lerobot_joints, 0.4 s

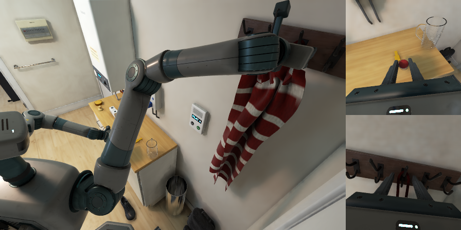R joints 142 11 55 82 -64 -77 110, 368 -807 959, 70 -71 -13, -71 -71 5, 64. L joints 81 26 -116 102 23 -25 -114, 653 -46 114, 44 -63 -65, -82 -57 0, 36. Torso joints 851. Camera -156 -482 1099, 77 6 -64, 10 -99 3
{"right_j1.pos": 141.8, "right_j2.pos": 10.7, "right_j3.pos": 55.2, "right_j4.pos": 81.6, "right_j5.pos": -64.2, "right_j6.pos": -77.0, "right_j7.pos": 110.1, "right_grip.pos": 50, "left_j1.pos": 81.4, "left_j2.pos": 26.3, "left_j3.pos": -115.7, "left_j4.pos": 101.8, "left_j5.pos": 23.5, "left_j6.pos": -25.2, "left_j7.pos": -113.9, "left_grip.pos": 28, "t1.pos": 850.8}

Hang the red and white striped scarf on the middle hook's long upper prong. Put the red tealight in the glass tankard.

{"right_j1.pos": 141.4, "right_j2.pos": 10.4, "right_j3.pos": 55.9, "right_j4.pos": 83.6, "right_j5.pos": -62.1, "right_j6.pos": -76.3, "right_j7.pos": 108.0, "right_grip.pos": 42, "left_j1.pos": 81.4, "left_j2.pos": 26.4, "left_j3.pos": -115.7, "left_j4.pos": 102.0, "left_j5.pos": 23.4, "left_j6.pos": -25.3, "left_j7.pos": -113.9, "left_grip.pos": 22, "t1.pos": 850.8}
